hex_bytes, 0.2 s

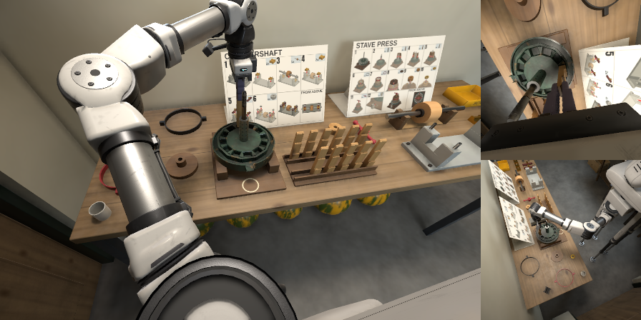R -1 353 569, 0 100 -1, -16 1 99, 7. Base. Camera 1417, 0 76 65, 100 0 0

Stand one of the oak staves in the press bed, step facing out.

8017FF876800800800FF2800800800
